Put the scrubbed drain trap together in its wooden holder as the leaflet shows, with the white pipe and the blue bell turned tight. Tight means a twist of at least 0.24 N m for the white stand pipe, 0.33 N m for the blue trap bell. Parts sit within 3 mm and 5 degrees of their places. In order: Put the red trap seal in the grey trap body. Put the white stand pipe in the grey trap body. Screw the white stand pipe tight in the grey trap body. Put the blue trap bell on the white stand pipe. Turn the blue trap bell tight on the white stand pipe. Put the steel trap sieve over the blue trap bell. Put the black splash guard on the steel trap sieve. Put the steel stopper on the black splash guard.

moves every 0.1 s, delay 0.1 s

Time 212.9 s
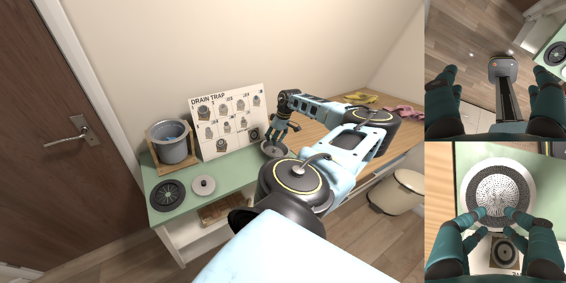C541 R579624393501600500420501440025t519479631i519521631m481521631r481480631e588554318 L401560263500600500557500582112t519566631i519434631m481434631r481566631e399536193 E444541

R500507497
R499515495t500504499i500495499m500495499r500506498
R499521494t500502500i500498500m500498500r500502500
R499523495t500505498i500494498m500494498r500507498
R500522497t500499501i500501501m500501501r500499501
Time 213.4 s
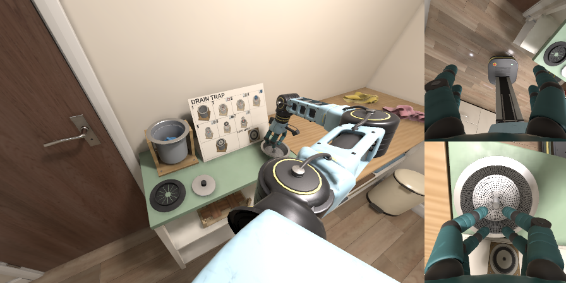C541 R579629392501600500420501440020t519482631i519518630m481518630r481482630e588554318 L401560263500600500557500582112t519566631i519434631m481434631r481566631e399536193 E444541

R500520499t500504499i500494499m500494499r500506499e496507505 Le500501501
R500513499t500498501i500502501m500501501r500497501
Rm500501501
hold
Rt500504501i500497501m500497501r500504501
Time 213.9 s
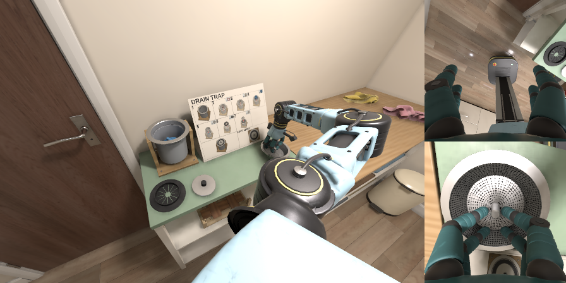C541 R579636391501600500420501440019t519482631i519517631m481517631r481483631e588556319 L401560263500600500557500582112t519566631i519434631m481434631r481566631e399536193 E444541

Rr500504500
Rt500505500m500495500r500505500
Rt500506500i500495500m500494500r500505500
Rt500504498i500495498m500495498r500505498
Rt500508496i500488495m500489495r500511495
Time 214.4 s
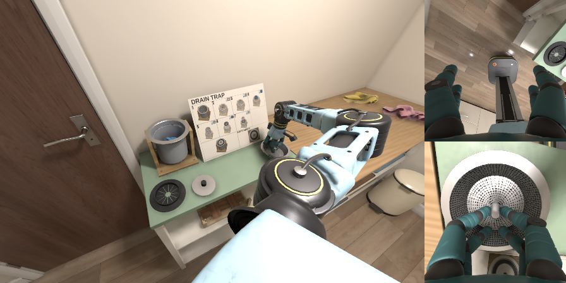C541 R579636392501600500420501440011t519487632i519514632m481512631r481488631e588556319 L401560263500600500557500582112t519566631i519434631m481434631r481566631e399536193 E444541

Rt500512494i500481491m500484492r500516492
Ri500481491m500485493r500515493
Rt500512495i500481491
Ri500481491
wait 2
R500490499
R499481498
